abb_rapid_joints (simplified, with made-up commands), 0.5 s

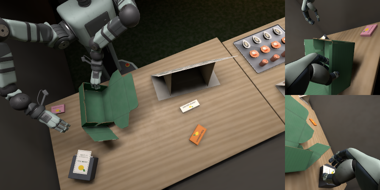R joints 162 26 -51 110 -46 -14 -51, 445 -441 1009, 19 6 -98, 94 28 20, 32, tips 12 17 104, 18 61 105, 3 62 106, -10 63 102. L joints 116 -19 72 113 46 29 2, 291 -216 883, -8 -20 -98, -74 67 -8, 2, tips 14 -34 103, 17 -51 104, 0 -47 104, -10 -45 101. Torso joints 686. Base. Camera 818 -199 1732, -32 18 -93, 63 78 -6
T_ROB_R: MoveAbsJ [162.3,25.9,-51.1,110.3,-46.3,-14.2,-50.6], v10, fine, tool0;
T_ROB_R: g_MoveTo 32.0;
T_ROB_R: Set_thumb [12.5,17.0,104.3];
T_ROB_R: Set_index [17.7,61.4,105.3];
T_ROB_R: Set_middle [3.4,61.8,105.5];
T_ROB_R: Set_ring [-10.4,62.7,102.1];
T_ROB_L: MoveAbsJ [115.9,-18.9,72.1,112.7,45.6,28.8,1.5], v10, fine, tool0;
T_ROB_L: g_MoveTo 2.2;
T_ROB_L: Set_thumb [13.8,-34.2,102.9];
T_ROB_L: Set_index [17.1,-51.2,104.1];
T_ROB_L: Set_middle [0.5,-46.7,104.4];
T_ROB_L: Set_ring [-10.5,-44.6,101.1];
Set_torso [685.6];
Set_base [0.0,0.0,0.0];

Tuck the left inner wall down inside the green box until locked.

T_ROB_R: MoveAbsJ [162.4,25.8,-51.2,110.2,-46.3,-14.4,-50.4], v10, fine, tool0;
T_ROB_R: g_MoveTo 32.2;
T_ROB_R: Set_thumb [12.9,17.1,105.1];
T_ROB_R: Set_index [17.9,62.3,105.4];
T_ROB_R: Set_middle [3.4,62.6,104.7];
T_ROB_R: Set_ring [-10.4,63.2,102.0];
T_ROB_L: MoveAbsJ [112.2,-21.5,73.8,108.8,47.0,29.1,-2.7], v50, fine, tool0;
T_ROB_L: g_MoveTo 0.0;
T_ROB_L: Set_thumb [14.0,-60.2,87.9];
T_ROB_L: Set_index [16.9,-38.0,98.9];
T_ROB_L: Set_middle [4.5,-34.2,97.0];
T_ROB_L: Set_ring [-10.1,-42.8,100.3];
Set_torso [684.3];
